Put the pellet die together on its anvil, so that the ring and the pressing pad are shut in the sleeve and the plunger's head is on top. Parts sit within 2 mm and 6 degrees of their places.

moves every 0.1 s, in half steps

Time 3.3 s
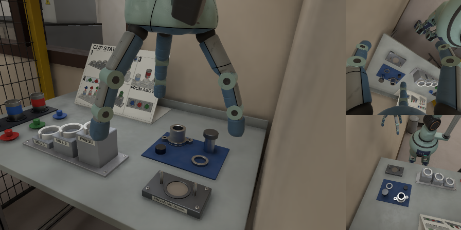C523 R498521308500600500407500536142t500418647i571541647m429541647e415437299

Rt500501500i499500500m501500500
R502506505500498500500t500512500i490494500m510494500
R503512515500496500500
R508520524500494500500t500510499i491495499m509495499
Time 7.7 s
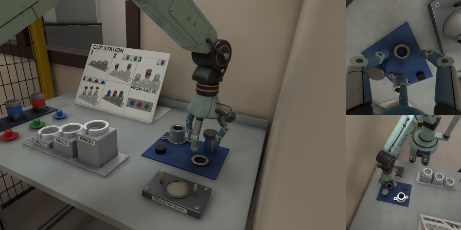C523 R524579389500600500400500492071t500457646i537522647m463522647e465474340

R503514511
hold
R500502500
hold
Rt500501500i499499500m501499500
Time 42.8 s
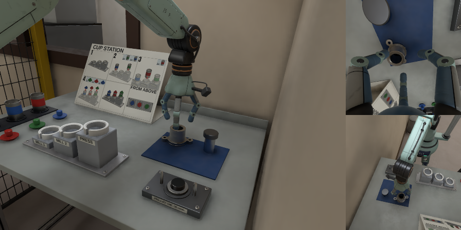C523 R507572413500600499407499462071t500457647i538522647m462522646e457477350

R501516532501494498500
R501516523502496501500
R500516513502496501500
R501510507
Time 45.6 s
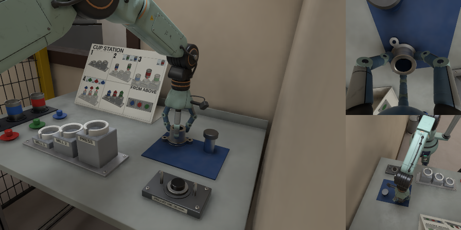C523 R507585419500600500409500458049t500468647i529517646m473515647e459486355

Rt500524491i473484487m528484485
Rt500526489i470482484m530483483
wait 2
R501496498
R501492498
R501488498
R500482500
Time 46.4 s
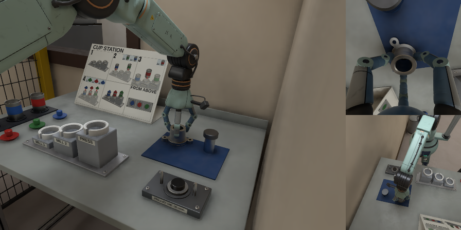C523 R507584418500600500409500458047t500469646i528517646m474515646e459486355

R500484500
hold
R500490500
hold
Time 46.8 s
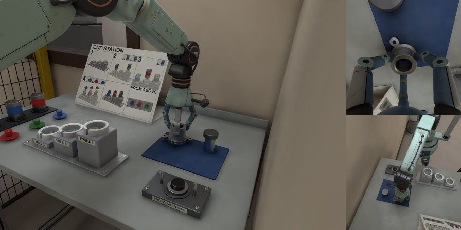C523 R507582419500600500409500458047t500469646i528517646m474515646e459485355

R500492500
R501488498
R501478498
R500470496
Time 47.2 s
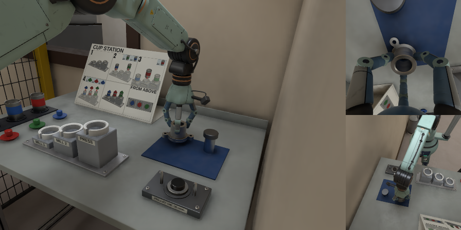C523 R508580419500600500409500458047t500469646i528517646m474515646e459484355

R497468492
R498466487
R500464482
R500466475500504500500i472481485
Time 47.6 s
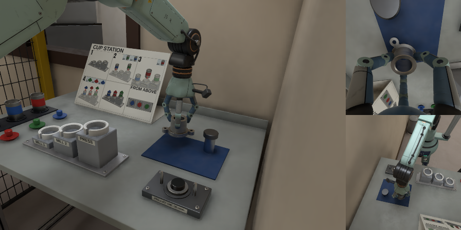C523 R507574416500600500409500458047t500469646i528517646m474515646e458479352

R500468470500506500500
R499470463498506499500
R498474456498508499500
R500478453499510502500
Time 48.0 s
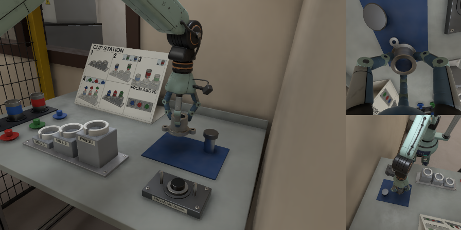C523 R507568407500600500407500464047t500469646i529516646m475515646e456472347

R499480450499510502500
R499482450500508500500
R498484447500508500500
R497486444500510500500
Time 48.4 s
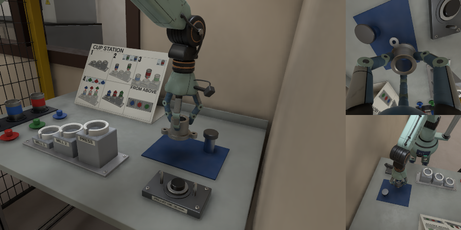C523 R507566397500600501405500469047t500469646i529516646m475515646e454464340

R499488445498510499500i471482484m528482484
R499488445498508499500
R498490443499508502500
R498492443499510502500
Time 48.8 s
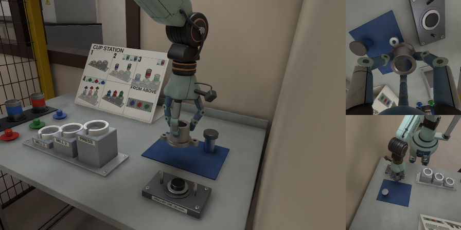C523 R507564385500600500403500476047t500469646i529516646m475515646e452458333

R500492444498510499500
R500492448498508499500
R497494449500508500500
R498496452500508500500
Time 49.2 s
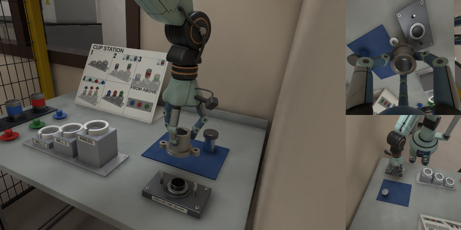C523 R507564372500600501401500484047t500469646i528517646m475515646e450454327

R499496450500508500500
R499498454499508502500
R500498457497508501500
R498502461498506499500
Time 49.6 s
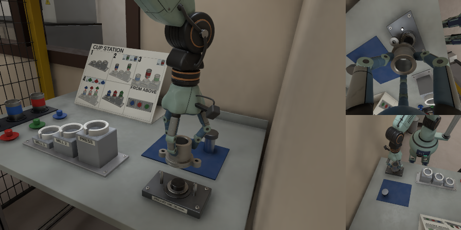C523 R507565362500600500401500490047t500469646i529516646m475515646e448451323

R499506463
R500510470
R499514479
R499516488
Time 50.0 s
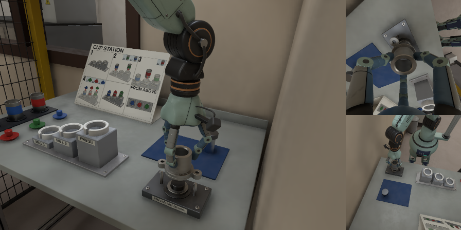C523 R507569356500600500400500490047t500469646i529517646m475515646e449450321

R498514495
hold
R500498500
hold
hold
